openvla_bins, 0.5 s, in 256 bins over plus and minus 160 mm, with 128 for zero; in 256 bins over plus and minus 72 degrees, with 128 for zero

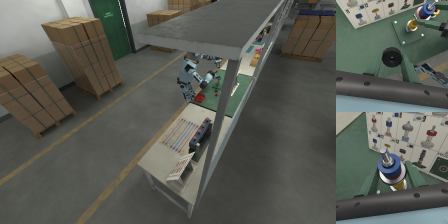R 861 -571 2359, 87 30 39, 9 68 -72, 55. L 879 -774 2431, 23 93 27, -93 29 -21, 38. Base. Camera 2272, -7 -72 -69

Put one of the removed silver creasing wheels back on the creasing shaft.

129 136 136 128 128 128 105 128 128 128 128 128 128 75 128 128 128
